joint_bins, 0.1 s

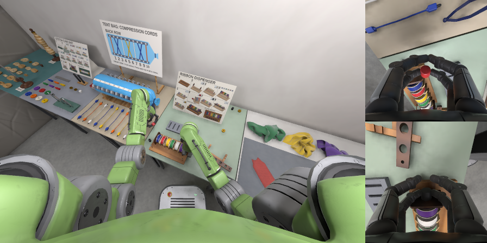R joints -30 -24 47 80 47 -133 -78, 368 -43 55, -2 -5 -100, -92 40 0, 15, tips 18 -16 146, 18 15 146, -18 17 147, -18 -17 147. L joints 3 3 48 51 135 128 -88, 553 216 105, 1 -1 -100, 76 -65 2, 0, tips 18 9 141, 18 -2 139, -18 -17 145, -18 15 144. Torso joints 804. Base. Head 0 57. Camera 103 0 817, 54 0 -84, 0 -100 0

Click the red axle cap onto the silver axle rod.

128 128 128 128 128 128 128 31 128 128 128 128 128 128 128 128 128 128 128 128 134 129 127 125 132 134 127 0 128 128 128 128 128 128 128 128 128 128 128 128 128 128 128 128 128 128
